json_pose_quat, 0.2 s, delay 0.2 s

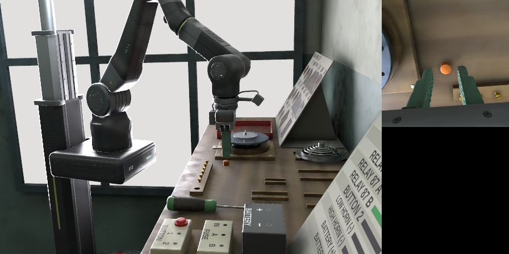R 548 -184 41, 0 0 -100, 23 -97 0, 32. Base. Camera 893 -1253 378, -38 90 -23, 92 38 -4
{"arm": {"position": [0.548, -0.184, 0.041], "rotation": [0.000, 0.993, 0.116, 0.000], "gripper": 0.032}, "base": [0.000, 0.000, 0.000]}

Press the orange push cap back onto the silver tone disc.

{"arm": {"position": [0.547, -0.186, 0.020], "rotation": [0.001, 0.993, 0.116, 0.000]}}
